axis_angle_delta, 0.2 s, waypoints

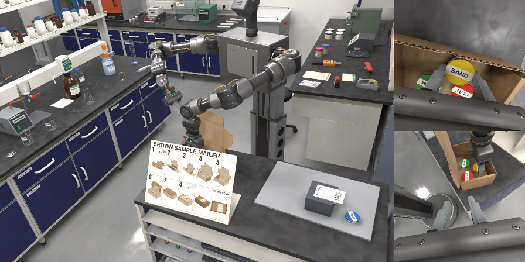R 424 -209 1078, 0 70 -71, 100 0 0, 36. L 520 -9 923, 0 0 -100, 4 -100 0, 54. Base. Camera 1415 1117 1995, -53 -65 -54, -73 68 -9

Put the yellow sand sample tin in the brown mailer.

right position: 0.0 0.0 0.0
left position: -0.1 0.0 -0.5; gripper: 5.0
